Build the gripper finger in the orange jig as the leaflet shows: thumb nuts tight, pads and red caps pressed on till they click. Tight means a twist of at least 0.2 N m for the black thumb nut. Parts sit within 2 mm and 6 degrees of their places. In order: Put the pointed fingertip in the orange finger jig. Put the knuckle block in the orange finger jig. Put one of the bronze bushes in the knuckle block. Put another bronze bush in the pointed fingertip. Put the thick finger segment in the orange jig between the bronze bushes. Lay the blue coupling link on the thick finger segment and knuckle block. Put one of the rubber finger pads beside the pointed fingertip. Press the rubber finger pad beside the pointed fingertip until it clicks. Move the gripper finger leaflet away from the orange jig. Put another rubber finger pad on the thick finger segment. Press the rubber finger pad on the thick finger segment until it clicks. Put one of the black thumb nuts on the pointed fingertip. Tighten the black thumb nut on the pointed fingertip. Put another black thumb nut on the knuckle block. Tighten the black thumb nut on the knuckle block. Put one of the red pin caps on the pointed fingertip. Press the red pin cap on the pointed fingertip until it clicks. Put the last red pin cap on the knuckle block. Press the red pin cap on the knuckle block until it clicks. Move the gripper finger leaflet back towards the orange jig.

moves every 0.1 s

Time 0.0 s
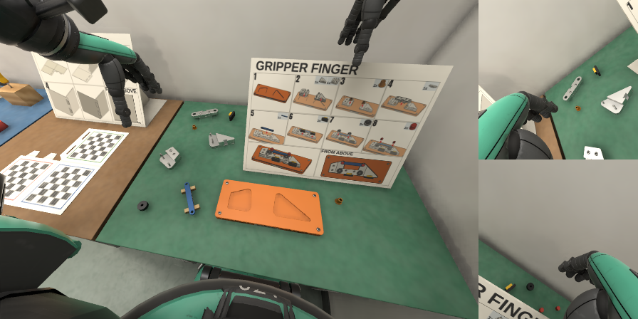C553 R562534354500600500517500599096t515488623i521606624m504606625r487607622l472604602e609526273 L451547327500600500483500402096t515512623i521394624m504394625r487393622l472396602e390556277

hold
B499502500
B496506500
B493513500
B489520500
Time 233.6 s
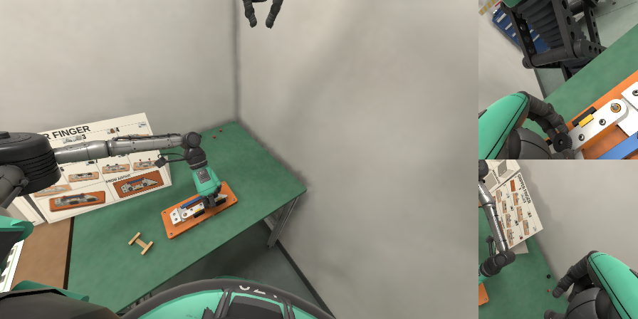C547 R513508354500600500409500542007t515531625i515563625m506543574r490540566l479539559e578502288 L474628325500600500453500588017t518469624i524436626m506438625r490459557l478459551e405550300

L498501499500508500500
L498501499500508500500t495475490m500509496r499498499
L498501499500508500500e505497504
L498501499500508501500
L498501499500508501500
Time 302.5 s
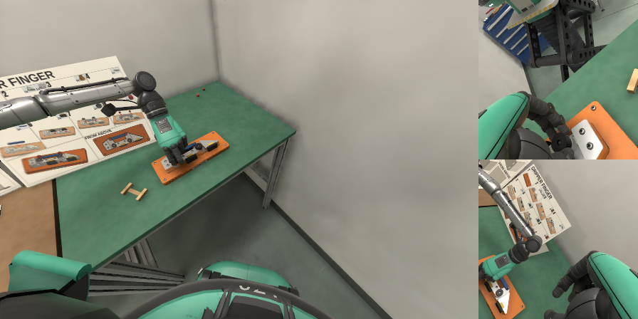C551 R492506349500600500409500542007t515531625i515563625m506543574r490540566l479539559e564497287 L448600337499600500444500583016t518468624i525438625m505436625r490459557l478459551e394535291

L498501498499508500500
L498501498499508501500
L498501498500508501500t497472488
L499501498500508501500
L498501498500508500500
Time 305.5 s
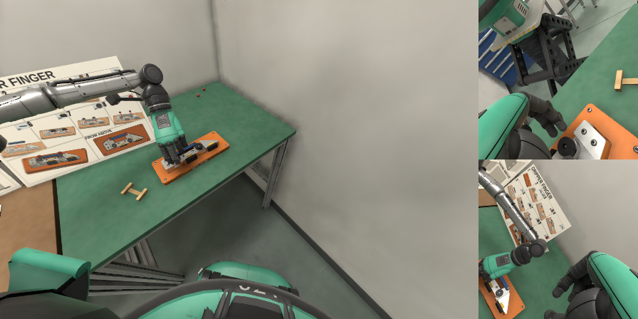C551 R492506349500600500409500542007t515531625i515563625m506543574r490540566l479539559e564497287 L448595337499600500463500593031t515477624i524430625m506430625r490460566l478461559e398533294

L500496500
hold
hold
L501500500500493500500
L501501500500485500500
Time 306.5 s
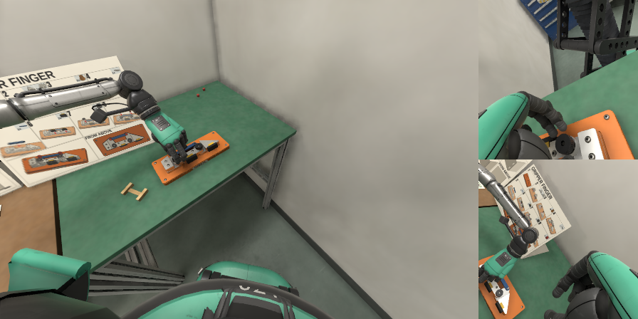C551 R492506349500600500409500542007t515531625i515563625m506543574r490540566l479539559e564497287 L449598337499600500418500558030t515476624i524430625m506430625r490460566l478461559e390534286

L500506499500488499500t500497500i500503500m500502500
L500503500500495500500t500492500i500508500m500508500
L500502500t500497500i500501500m500501500
Lt501487497i499506499m500506498r500500498l501500499
L500500499t502477491i498510496m500510495r500500497l501500497
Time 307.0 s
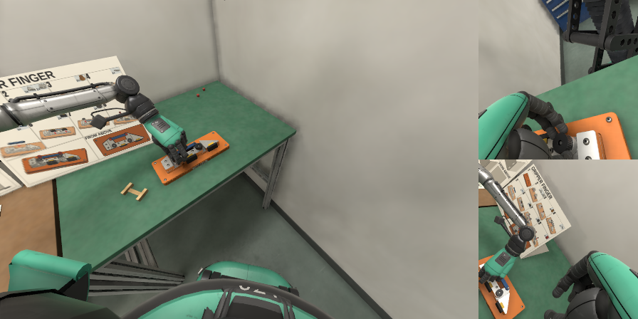C551 R492506349500600500409500542007t515531625i515563625m506543574r490540566l479539559e564497287 L448599337499600499414500552020t516470624i523435625m506435625r490460565l479461559e388534283

Lt503470488i498515495m500515494
L500499499500501500500r500500497l501500497
L500500500500506500500t502475490m499514495r500500497
L500501499500511500500t502476491i498512496m499513495l501499498
L500501499500514500500t502475490i498513496r500500497l500500498
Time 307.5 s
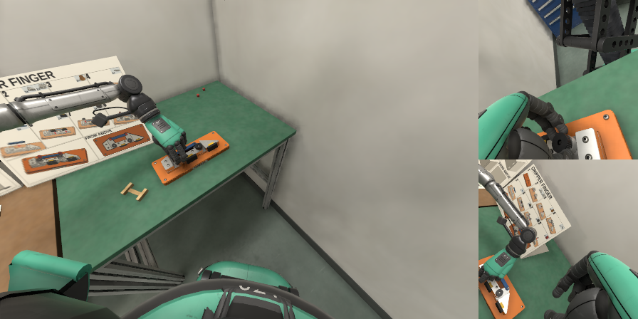C551 R492506349500600500409500542007t515531625i515563625m506543574r490540566l479539559e564497287 L448599337500600500420500560017t517469624i523436625m506436624r490460561l479460555e389534285

L499501499500515500500t501473489m500513495l500500498
L498501499500515500500t501471488i498514495m500513494r500499497l500500498
L498501498500514500500t499472488l500499498
L498501498500513501500i498515495
L497501498500512501500r499499499l500499499
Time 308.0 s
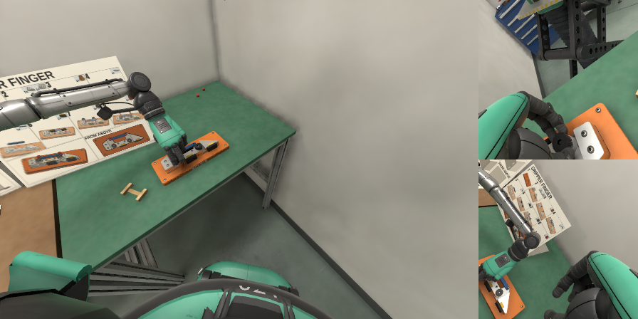C551 R492506349500600500409500542007t515531625i515563625m506543574r490540566l479539559e564497287 L448599337500600500436500577017t519468624i523436625m505437624r490459557l479459552e392535289

L497501498499512500500
L497501498499511500500
Lt496473488r500499499l500499499
L498501498500503501500
hold
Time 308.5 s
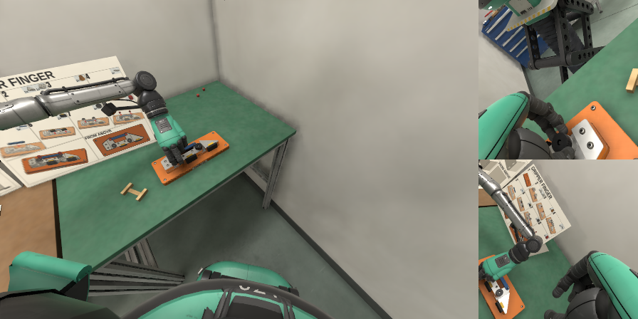C551 R492506349500600500409500542007t515531625i515563625m506543574r490540566l479539559e564497287 L448599337500600500445500584016t520467623i523436625m505436624r490458556l478458551e394535291

Lt494473489r500499499
hold
L499501499500498500500e499496499
L500500500500493500500
L501499500500492500500t496486495i499507498m501507498
Lt501500500i499500500m500501500
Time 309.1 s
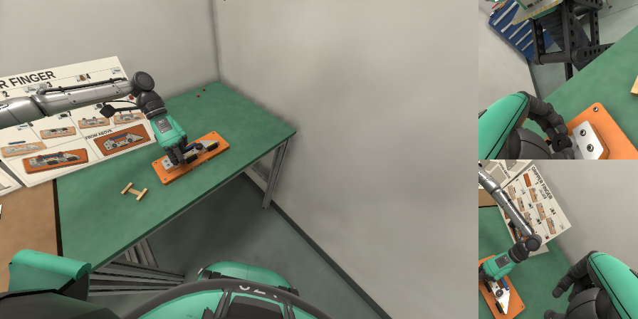C551 R492506349500600500409500542007t515531625i515563625m506543574r490540566l479539559e564497287 L449599337500600500439500579017t518469624i523436625m505436625r490457555l478458550e394534291

L501500500500499500500t501501500i500499500m500499500
L500500500t500501500i500498500
Lt499501500i500498500m500498500
Lt499502500i500497500m500497500
Lt500503500i500497500m500496500
Li500498500
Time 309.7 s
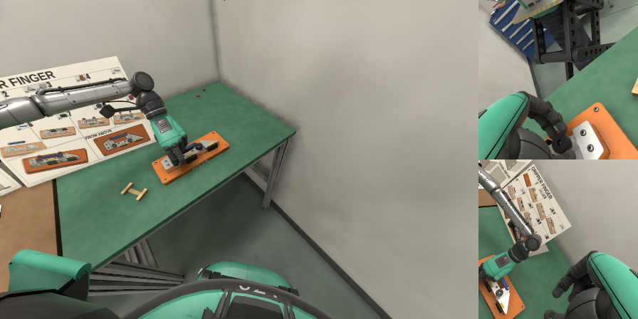C551 R492506349500600500409500542007t515531625i515563625m506543574r490540566l479539559e564497287 L449600337500600500439500579025t519472624i523432625m505432625r490457555l478458550e394534291

Lt498504500m500499500r500501502l500501501
Lt497503500m501500500r500502506l501502505
L500496500t497502500i500499500r500501504l500502504
L500490500t498501500r500501507l501502506
L500486499t498501500
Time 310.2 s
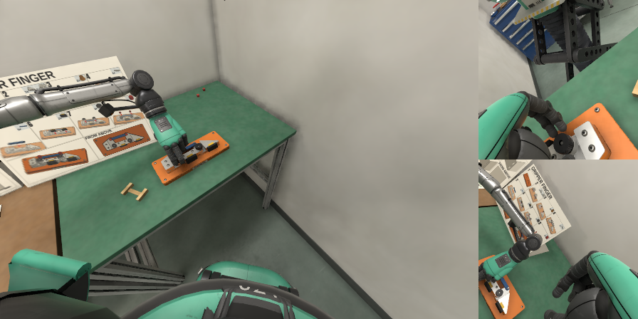C551 R492506349500600500409500542007t515531625i515563625m506543574r490540566l479539559e564497287 L449598337500600500439500579030t516476624i523431625m506431625r490459561l478460555e394534290

L501485498r500501505l501500504
L501488498r500500502l500500502
L500493500r500500501
hold
hold
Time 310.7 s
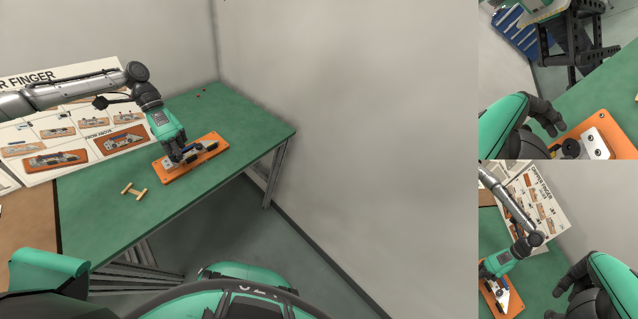C551 R492506349500600500409500542007t515531625i515563625m506543574r490540566l479539559e564497287 L449593337500600500439500579031t515476624i523430625m506431625r490460566l478461559e393533290

hold
hold
B503500498
B509501495
B517502492
B523503489
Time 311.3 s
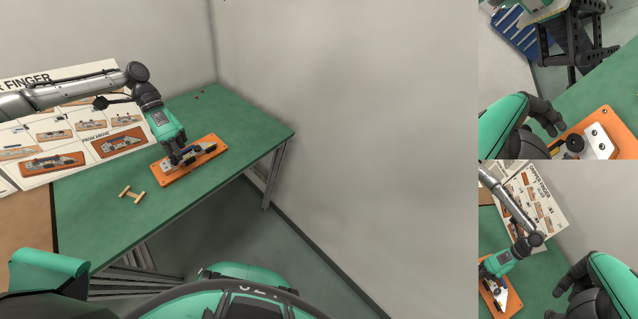C551 R492506349500600500409500542007t515531625i515563625m506543574r490540566l479539559e564497288 L449593337500600500439500579031t515476624i523430625m506431625r490460566l478461559e393533291

B529503486
B533504484
B537504482
B539504481
B540504481
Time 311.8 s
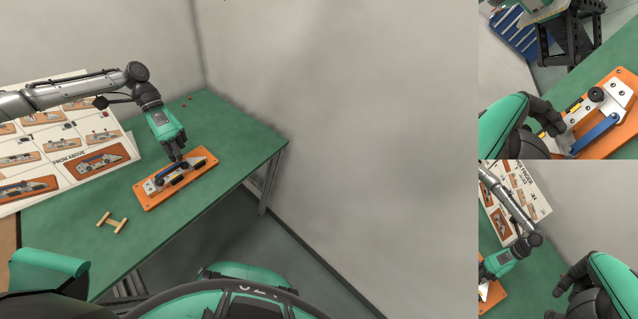C551 R492506349500600500409500542007t515531625i515563625m506543574r490540566l479539559e565497289 L449593337500600500439500579031t515476624i523430625m506431625r490460566l478461559e394533293

B539504481
B537504482
B533504483
B529503486
L500499498 B523502488
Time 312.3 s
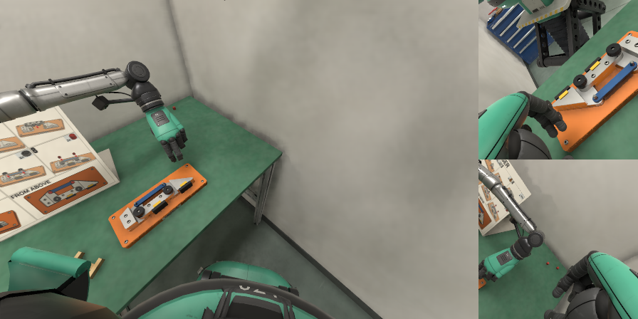C551 R492506349500600500409500542007t515531625i515563625m506543574r490540566l479539559e564497287 L449594336500600499439500579031t515476624i523430625m506431625r490460566l478461559e393533291

B517502492
B510502495
hold
hold
hold
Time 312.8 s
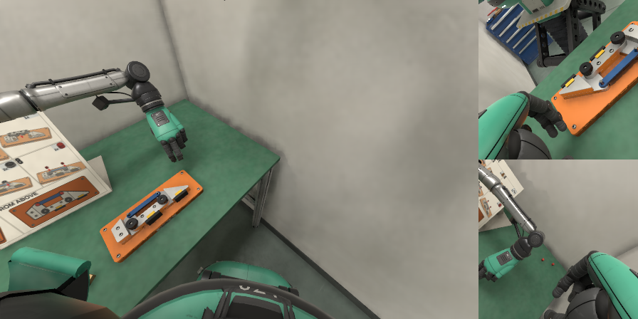C551 R492506349500600500409500542007t515531625i515563625m506543574r490540566l479539559e564497286 L449594336500600500439500579031t515476624i523430625m506431625r490460566l478461559e393533289

hold
hold
hold
hold
hold
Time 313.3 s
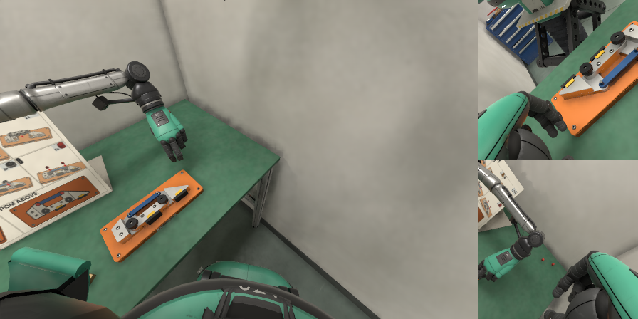C551 R492506349500600500409500542007t515531625i515563625m506543574r490540566l479539559e564497287 L449594336500600500439500579031t515476624i523430625m506431625r490460566l478461559e393533290

Lm500499501
Lt500503501i500495501m500502499
Lt500513502i498484502m499515488
Lt500525501i495474501m499524471
Lt501527499i494475498m500522461
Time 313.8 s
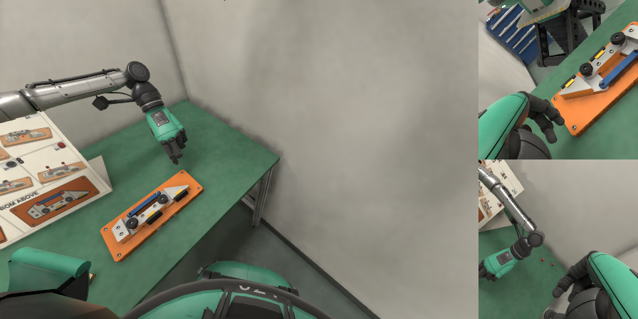C551 R492506349500600500409500542007t515531625i515563625m506543574r490540566l479539559e564497287 L449593336500600500439500579044t515489626i521414627m505446611r490460566l478461559e393533290

Lt500523497i494480496m501509466
Lm501502483
Lm501502493
Lm500501495
hold
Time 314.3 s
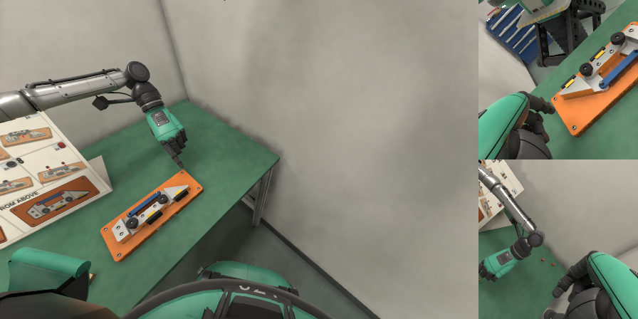C551 R492506349500600500409500542007t515531625i515563625m506543574r490540566l479539559e564497287 L449593336500600500439500579071t515512623i515394624m506457578r490460566l478461559e393533290

hold
hold
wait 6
L498500505500496500500t500498501i500503501
L495500510500491500500t500493501i499508502
L491500517500485500500t500493502i499509503
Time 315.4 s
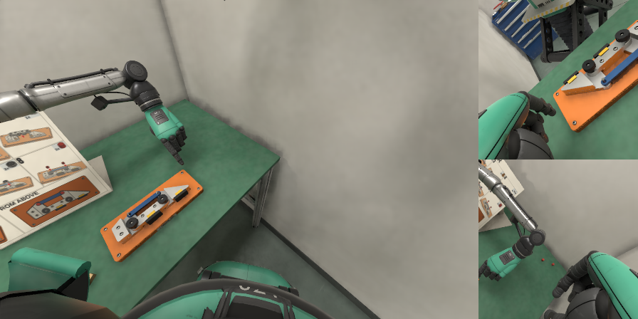C551 R492506349500600500409500542007t515531625i515563625m506543574r490540566l479539559e564497287 L447594339500600500433500574065t515508624i515400625m506457574r490460566l478461559e393533290

L488500522500480500500t500486503i500515503m500500498r500500498l501499498
L485500528500476500500t500497500i500505500m500499500r500500501l501500500
L484500531500473500500t500495499i500506499m500500501r500500501l500500501
L483500531501472500500t500497498i500504498m500500501
L483500527501474500500t500494499i500508499
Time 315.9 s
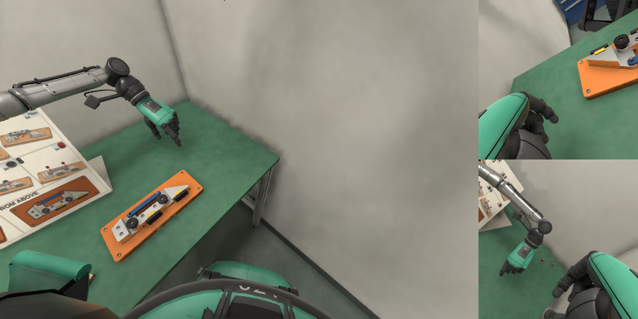C551 R492506349500600500409500542007t515531625i515563625m506543574r490540566l479539559e564497287 L440594353500600499408500538048t515498625i515412625m506456574r490460566l478461560e393534289

L486499523501478500500t500490500i500510500
L489499518501483500500t500489500i500506500e499497499
L493500513501488500500t500490500i500505500
L495500510500490500500t500498500i500505500r500500499
L495501511500489500500t501489499i502516498m500500497r500500497l501500498
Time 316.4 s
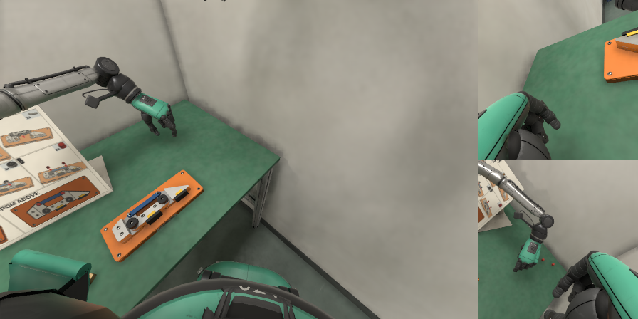C551 R492506349500600500409500542007t515531625i515563625m506543574r490540566l479539559e564497287 L435594361500600499401500513031t515486625i515423625m506457574r490460566l478461560e392534289

L493500515500487500500t500499500i500504500m501500500r500501500l501500500
L490499520501482501500t500497500i500502500m500500501r500500501
L488499524501478501500t500497500i499500501l500500501
L487499524500478500500
L488499522500480500500t500495500i500504500
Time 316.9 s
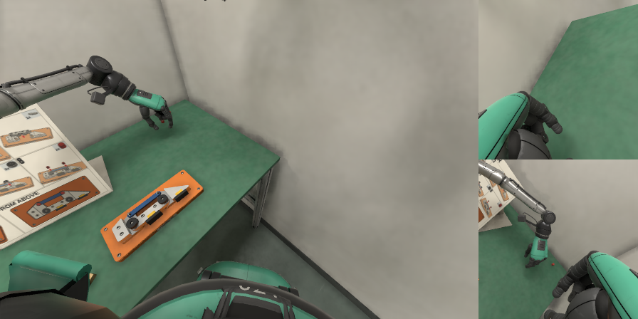C551 R492506349500600500409500542007t515531625i515563625m506543574r490540566l479539559e564497287 L430594372500600499402500480020t515479624i515430626m506457574r490460566l479461560e393534290

L490500517501484500500t500495500
L492500512501488500500t500493499i500507499m500500499r500500499l500500499
L493500510501490500500t501486497i502515497m500500497r500500497l500500497
L493499512500490500500t500499500i500501500m500500501r499500500l501500500
L491499516500486500500i499495501m500500501r500500501l500500501e503496504
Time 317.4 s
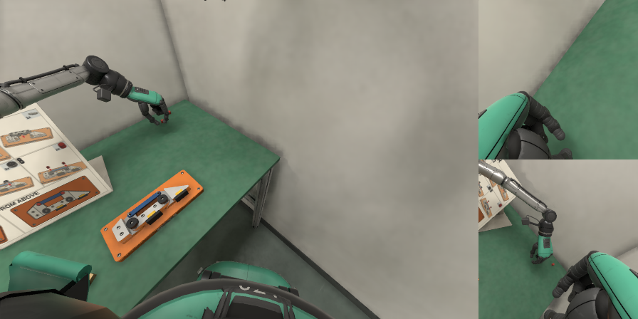C551 R492506349500600500409500542007t515531625i515563625m506543574r490540566l479539559e564497287 L426594379501600499408500460007t516469623i516438624m506457573r490460565l479461559e394535290

L487500521500481500500
L484500527501475501500
L483500531501472501500t500501500
L483500531501471500500
L484503528500473500500i500499500
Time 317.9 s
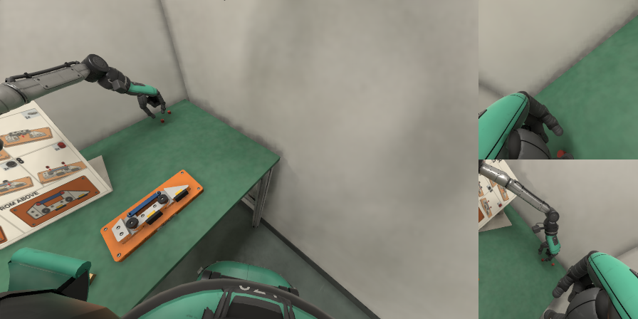C551 R492506349500600500409500542007t515531625i515563625m506543574r490540566l479539559e564497287 L418594393501600499435500424014t515474624i515433625m506457574r490460566l478461560e397534294

L486511523500477500500
L490519519501482501500
L494524511501489501500
L498523505
L500514501
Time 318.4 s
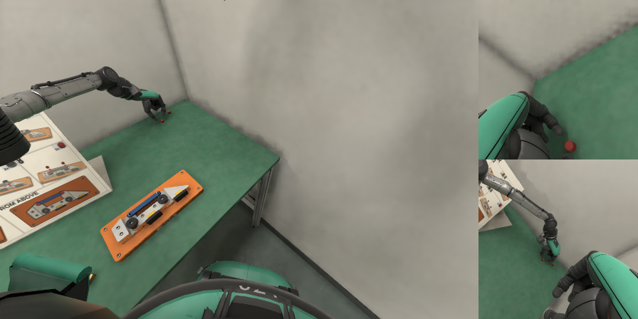C551 R492506349500600500409500542007t515531625i515563625m506543574r490540566l479539559e564497287 L414604399501600499453500412014t515474624i515432625m506457574r490460566l478461560e402537298

L500505500
hold
hold
hold
L500506502500499500500
L500511504
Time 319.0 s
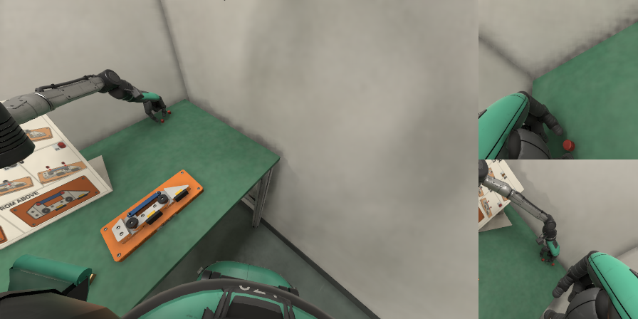C551 R492506349500600500409500542007t515531625i515563625m506543574r490540566l479539559e564497287 L414606400500600500453500412014t515474624i515432625m506457574r490460566l478461560e402538298

L501513504e509504506
L501510502
L501505501
hold
hold
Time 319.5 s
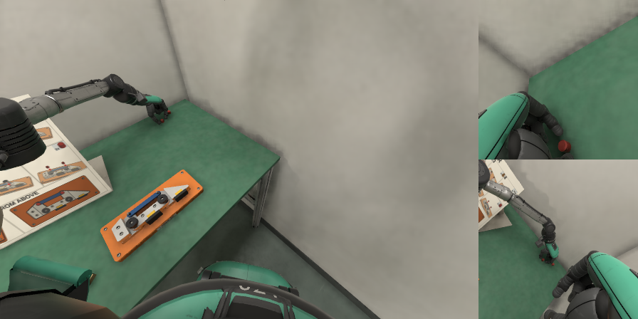C551 R492506349500600500409500542007t515531625i515563625m506543574r490540566l479539559e564497287 L414609401500600500453500412014t515474624i515433625m506457574r490460566l478461560e405540300

Lt500498500i500502500
Lt500496500i500504500
hold
Lt500496500i500505500
Lt499497500i500505500
Lt500497500i501506500
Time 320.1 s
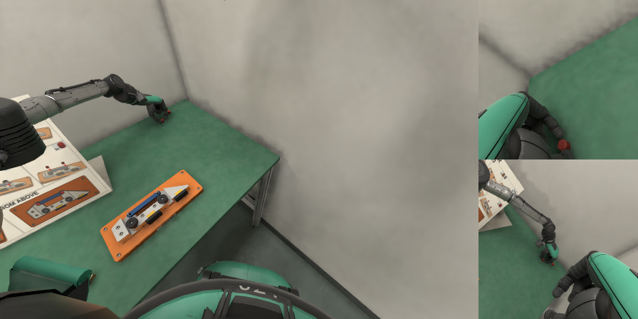C551 R492506349500600500409500542007t515531625i515563625m506543574r490540566l479539559e564497287 L414609401501600500453500412007t515469624i515436626m506457574r490460566l478461560e405540300

Lt500497500
Li500505499
Lt501494498i501509497m500500498r500500498l501500498
Lt500492498i501510497m500500497r500500497
Lm500500497l501500497
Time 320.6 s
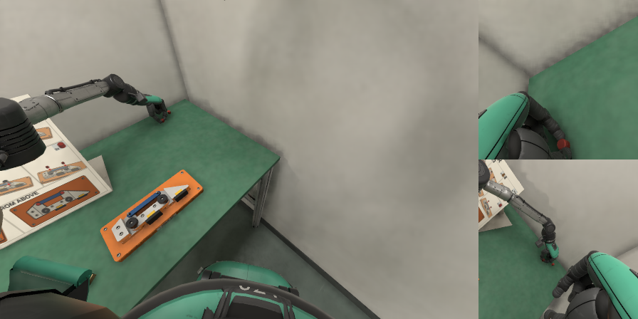C551 R492506349500600500409500542007t515531625i515563625m506543574r490540566l479539559e564497287 L414609401500600500453500412002t515466624i516441625m506457572r490460564l479461558e405540300

Lm500500497r500500497
Lt501492498m500500497r500500497l501500497
Lm500500497r500500497
hold
Lm500500497r500500497l500500498
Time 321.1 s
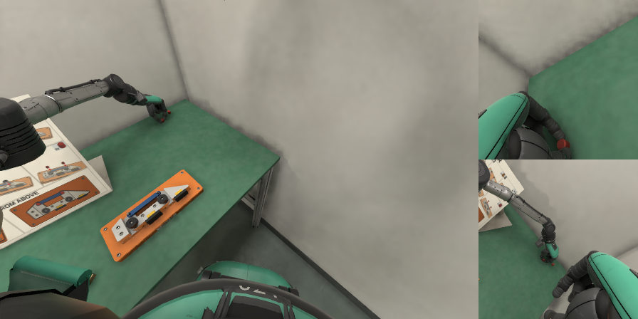C551 R492506349500600500409500542007t515531625i515563625m506543574r490540566l479539559e564497287 L414609401500600500453500412002t515466624i516441625m506456568r491460560l480461554e405540300

hold
L499497500
L499493500i501507498m500500497r499499498l500499499
L500489500
L501488500
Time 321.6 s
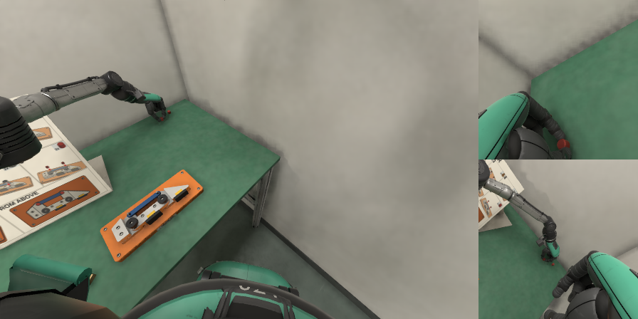C551 R492506349500600500409500542007t515531625i515563625m506543574r490540566l479539559e564497287 L414606401500600500453500412002t515466624i516441626m507456564r490459557l479460552e404538300

L500488500t501493498m500499499r500498499l500499499
L500489500t501494498
L500493500i501507498m500499500
Li501506498m500500501r500499500
Lt501493498i501507498
hold
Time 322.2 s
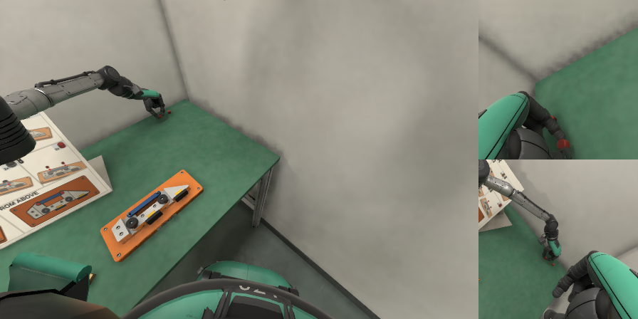C551 R492506349500600500409500542007t515531625i515563625m506543574r490540566l479539559e564497287 L414603401500600500453500412003t515466624i516441625m507455564r490458556l478459551e403537299

Lt501492498m500500499l500499500
L500494499
L501484498500501500500
L503478492500506500500
L507481483500513500500
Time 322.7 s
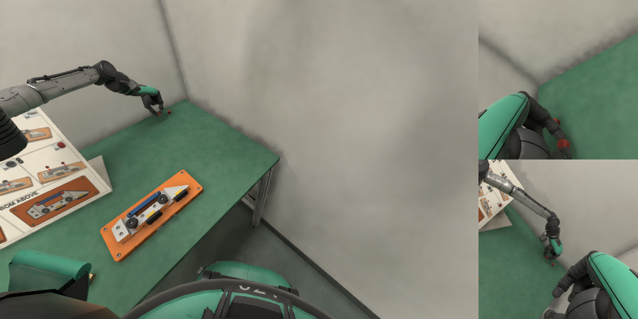C551 R492506349500600500409500542007t515531625i515563625m506543574r490540566l479539559e564497287 L414599400500600500452500412002t515465624i516441626m507455563r490457556l478458551e401535298

L508489473500520500500t500494498
L510495465500526500500
L511499460499529500500i501507498m500500501e483499482
L512499457499531499500t501493498e485498484
L512498458499531499500
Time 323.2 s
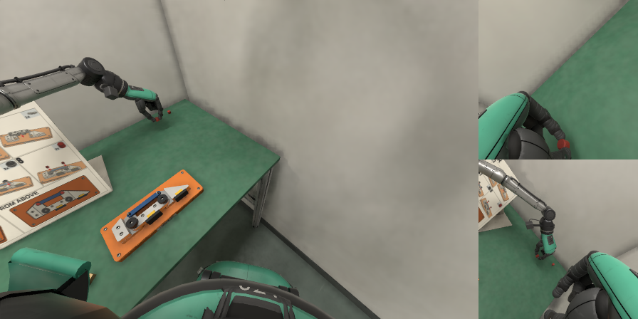C551 R492506349500600500409500542007t515531625i515563625m506543574r490540566l479539559e564497287 L419595385499600500422500437002t515466624i516441626m507455563r490457556l478458551e393533289

L511499461499528499500
L509500467499524500500
L507500474499519500500
L506500480499515500500
L504500485499511500500
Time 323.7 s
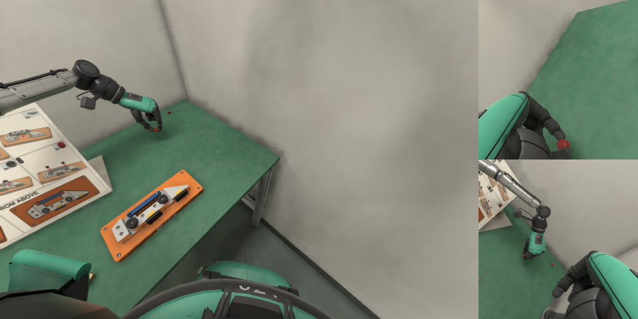C551 R492506349500600500409500542007t515531625i515563625m506543574r490540566l479539559e564497287 L424595368499600500403499477002t515466624i516441626m507455564r490457556l478458551e388534284

L504500487499510500500
L505500484499511500500
L506500478499515500500
L508500472500519500500
L510500468500523499500
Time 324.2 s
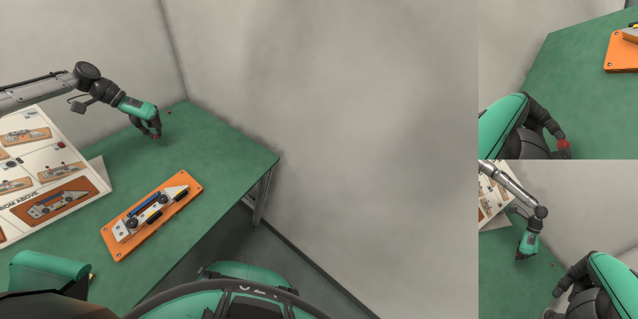C551 R492506349500600500409500542007t515531625i515563625m506543574r490540566l479539559e564497287 L426595359499600500400499496002t515466624i516441626m507455564r490457556l478458551e387534281

L510500466499524500500
L509500468499522500500
L507500474499519500500
L505499480499514500500e498496497
L504499486499510500500
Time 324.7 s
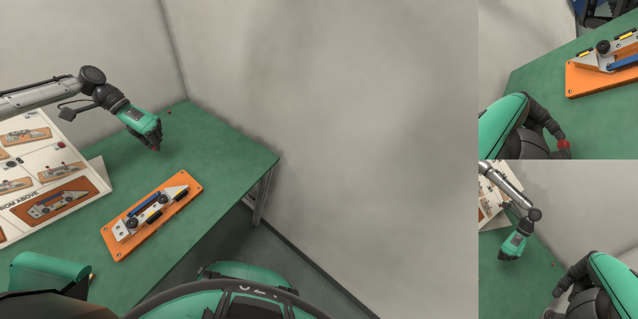C551 R492506349500600500409500542007t515531625i515563625m506543574r490540566l479539559e564497287 L430595344499600500406499535002t515466624i516441626m507455564r490457556l478458551e385534278

L504499488500509500500
L505500485500511500500
L507499479500515500500
L508499473499520500500
L510499467499525500500
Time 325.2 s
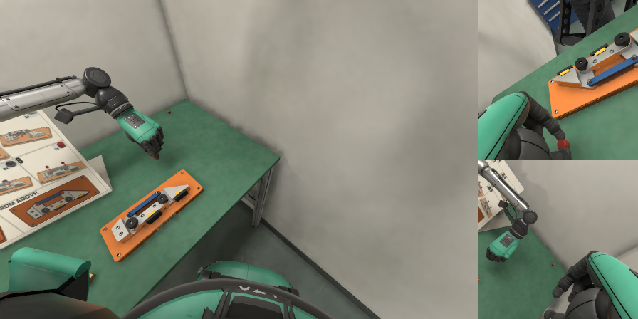C551 R492506349500600500409500542007t515531625i515563625m506543574r490540566l479539559e564497287 L433594334499600500417499556002t515466624i516441626m507455564r490457556l478458551e384533276

L512500461500529500500
L513499459500530500500
L513499459499529500500
L512499463499527500500
L510500468499523500500
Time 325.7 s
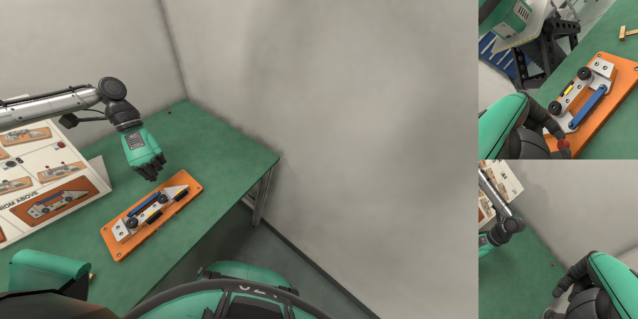C551 R492506349500600500409500542007t515531625i515563625m506543574r490540566l479539559e564497287 L439594315499600501454499589002t515466624i516441626m507455564r490457556l478458551e382533274

L507503476499517500500
L505509485499511500500
L503510492500506500500
L501506497
hold
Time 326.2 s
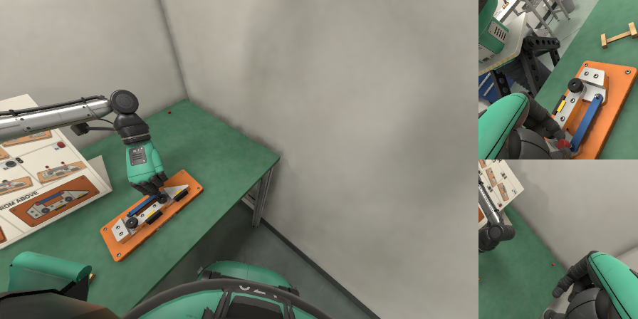C551 R492506349500600500409500542007t515531625i515563625m506543574r490540566l479539559e564497287 L441597308499600501471499596002t515466624i516441626m507455564r490457556l478458551e382534274

hold
hold
L499502499
L498504498
L498504498
L499503499
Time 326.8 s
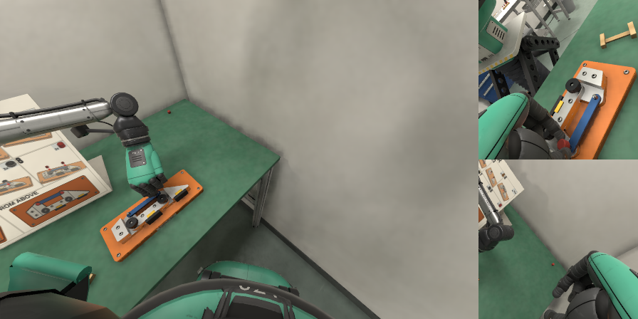C551 R492506349500600500409500542007t515531625i515563625m506543574r490540566l479539559e564497287 L441599307499600501471499596002t515466624i516441626m507455564r490457556l478458551e382534273

L500503500
L500503500
L500504500
L499505500t501492498m500500499
L499504500
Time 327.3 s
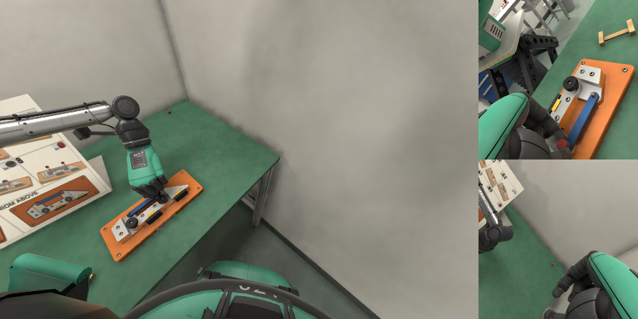C551 R492506349500600500409500542007t515531625i515563625m506543574r490540566l479539559e564497287 L441601307499600501471499596002t515466624i516441626m507455564r490457556l478458551e382535273

hold
L500500499t502494498i501506498
Lt502497499i501503499m500500501r500500501l501501501
Lm500500503r500501502l501501502
Lt500498500i500502500m500500501r500500501l500500501
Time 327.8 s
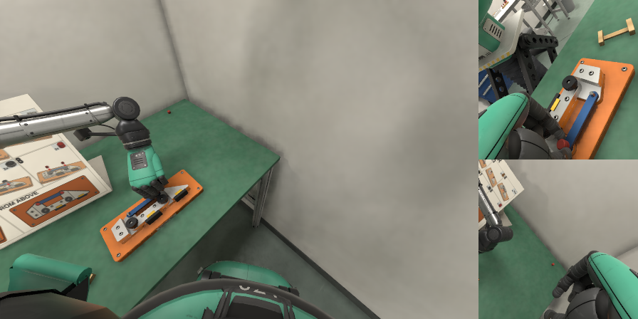C551 R492506349500600500409500542007t515531625i515563625m506543574r490540566l479539559e564497287 L441601307499600501471499596003t515466624i516441626m507455563r490457557l478459552e382535273

Lt500499500i499500500m500500499r500500499l500499499
Lt499500500i500499500
Lt500501500i500498500l500500499
Lt500502500i500498500
Lt500503500i499497500
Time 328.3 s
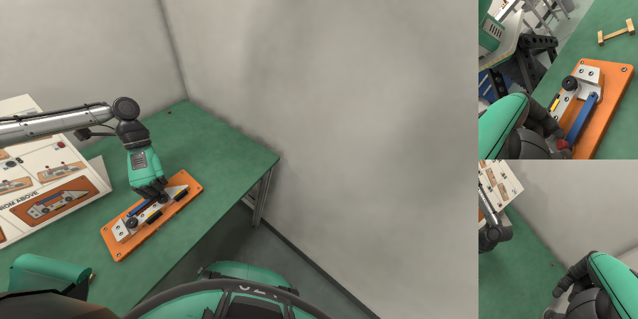C551 R492506349500600500409500542007t515531625i515563625m506543574r490540566l479539559e564497287 L440601307499600501471499596005t515468624i516439626m507455563r490458557l478458551e382535273

hold
Lt500501500m500500502r500502503l500500501
Lm500501507r500502506l501503503
Lm500501505r500501506l500501504
L500498500r500501504l501502504
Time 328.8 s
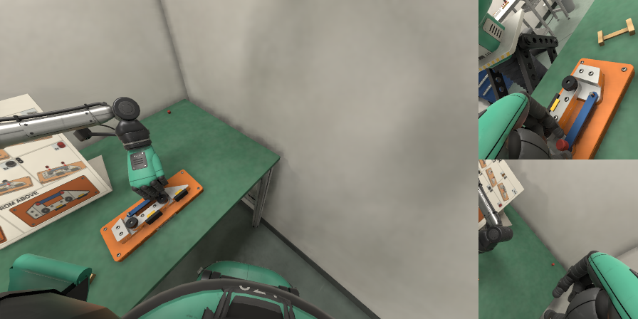C551 R492506349500600500409500542007t515531625i515563625m506543574r490540566l479539559e564497287 L440601307499600501471499596008t514470624i515436626m507457568r490460562l478460554e382535273

L500494501m499501504r500500502l501502503
L500491501r500500502l501501503
L500490500r500500502
L500493499t501495500i501507500m500499503r500500502l500499502
L501496500
